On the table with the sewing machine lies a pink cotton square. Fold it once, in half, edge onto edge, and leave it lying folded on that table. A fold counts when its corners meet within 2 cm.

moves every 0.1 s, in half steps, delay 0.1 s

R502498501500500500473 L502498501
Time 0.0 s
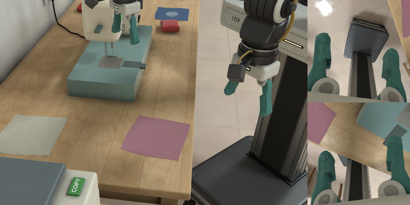C536 R483599462500600500439500579072e539510503 L546598388500600500439500579072e598507433

R507512490500492500500
R517532474500482500500
R526556458498472499500
R532572451498464499500
R533582449498460499500
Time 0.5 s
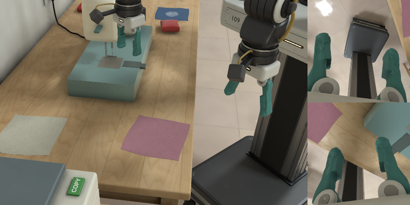C536 R486608455501600500428501569045e537513500 L546598388500600500439500579072e598507433

R529586453498460499500 L501498503
R526590456498460499500
R524594463498460499500
R520586469498462499500
R515572478498468499500
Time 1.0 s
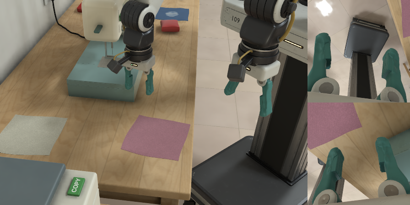C536 R493631444502600500408502540045e531525490 L546598388500600500439500579072e598507433

R510546487498480499500
hold
hold
hold
hold
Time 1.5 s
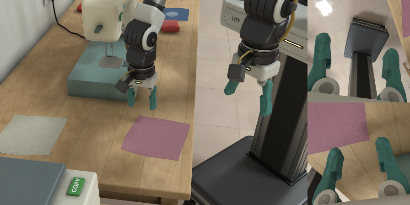C536 R494639441503600500404503528045e528533487 L546598388500600500439500579072e598507433

hold
hold
R501498503
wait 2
R499500497
R491510470
R480524443
R482530444
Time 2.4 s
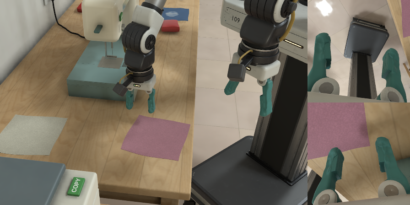C536 R493641437503600499404503529045e528535485 L546598388500600500439500579072e598507433

R487530460
R493524477
R497520489
R499520497
R500520500
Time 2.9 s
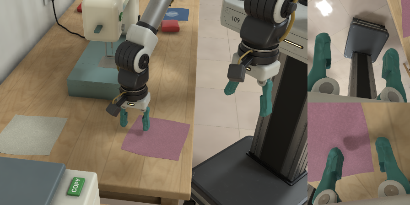C536 R490648429503600500404503528045e527548480 L546598388500600500439500579072e598507433

R501512503
hold
R501498503
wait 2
R502502501
R502504501
R501504503
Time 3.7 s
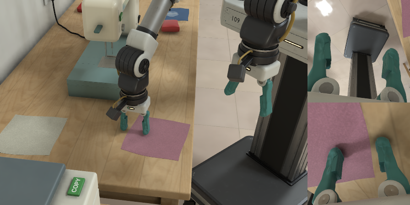C536 R490650429503600499404503529045e526550480 L546598388500600500439500579072e598507433

hold
hold
R504502501500498500491
R509500499498498499482
R511500497
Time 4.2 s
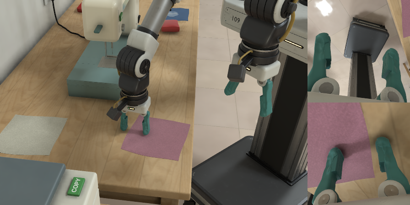C536 R490650429502600500404502528045e527550479 L546598388500600500439500579072e598507433

R513500498501500498474
R513500498
R513500500500500500491
R513502498
R511500497
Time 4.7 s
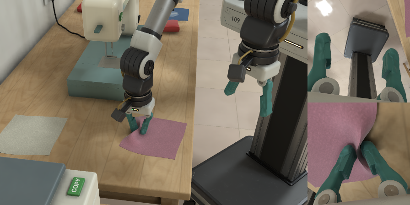C536 R493651428503600500404503528007e528550479 L546598388500600500439500579072e598507433

R508500500
hold
hold
R501500503500500500495
hold
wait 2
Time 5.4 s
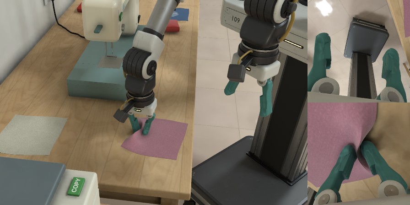C536 R494651428503600499404503528007e528549479 L546598388500600500439500579072e598507433

hold
hold
R504496501501500503500
R513478498504500514500
R525460495507500525500
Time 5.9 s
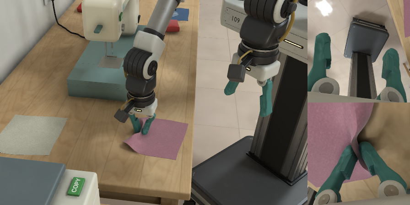C536 R495651428501600500404501528002e528549478 L546598388500600500439500579072e598507433

R523466494504500520500
hold
hold
hold
hold
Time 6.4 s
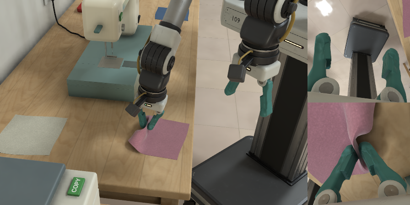C536 R498646427490599502404490528002e535542475 L546598388500600500439500579072e598507433

hold
R504498501502500501500
hold
hold
hold
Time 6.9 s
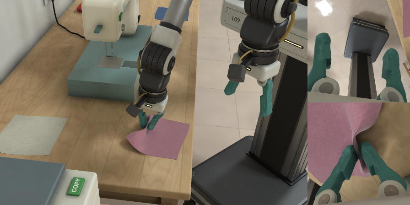C536 R498646427490599503404490528002e536542475 L546598388500600500439500579072e598507433

hold
hold
hold
hold
hold
